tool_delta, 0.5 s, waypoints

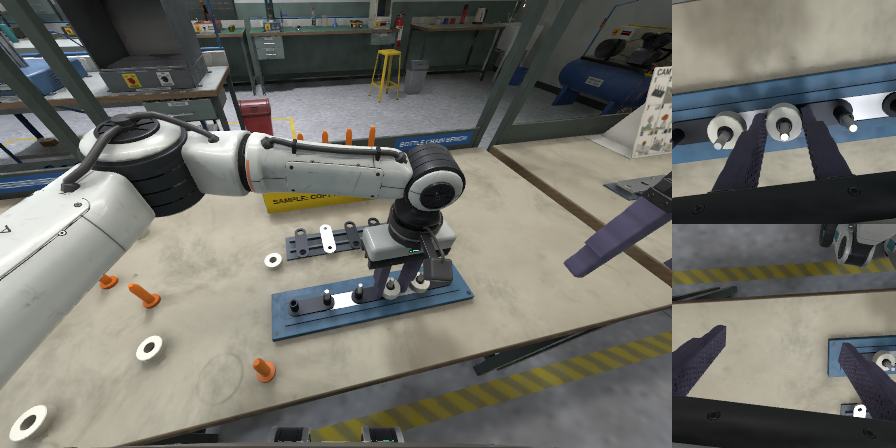R 390 251 164, 0 100 0, -100 0 0, 128. L 108 409 217, 0 100 0, -98 0 -20, 39. Base. Camera 449, 0 72 69, 100 0 0

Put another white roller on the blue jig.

R500500500 L500500495500500500512 B500500500
